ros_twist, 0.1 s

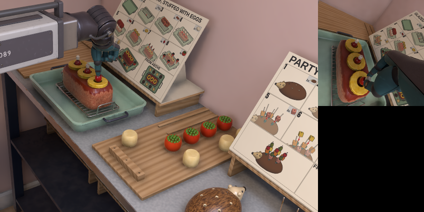R 595 228 143, 0 0 -100, 59 80 0, 0, tips 17 38 122, 17 59 122, 7 33 70, -8 28 64, -17 31 56. Base. Camera 82 -802 731, 51 69 -52, 84 -53 12

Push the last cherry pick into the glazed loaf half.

twist: {linear: {x: -0.012, y: 0.001, z: -0.011}, angular: {x: 0.00, y: 0.00, z: 0.00}}
gripper: {position: 0.000}
thumb: {thumb_x: 0.000, thumb_y: 0.000, thumb_z: 0.000}
index: {index_x: 0.000, index_y: 0.000, index_z: 0.000}
middle: {middle_x: 0.000, middle_y: 0.000, middle_z: 0.000}
ring: {ring_x: 0.000, ring_y: 0.000, ring_z: 0.000}
little: {little_x: 0.000, little_y: 0.000, little_z: 0.000}
cmd_vel: {linear: {x: 0.000, y: 0.000}, angular: {z: 0.00}}
